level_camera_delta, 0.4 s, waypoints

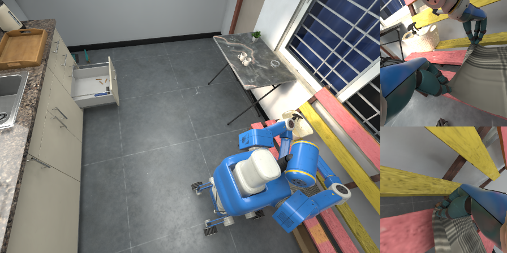R 1073 1308 460, 0 100 0, 85 0 -53, 0, tips 16 42 126, 22 53 126, 4 49 126. L 843 1303 444, 30 94 -17, -50 0 -86, 0, tips 14 -36 125, 22 -47 125, 4 -47 126. Base. Camera 1683, 5 84 54, 100 -6 0

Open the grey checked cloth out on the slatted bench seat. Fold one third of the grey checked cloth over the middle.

R493530527500498499500t500513496i499492497m500495498 L492536529500500500500t502485495i499506497m500504498
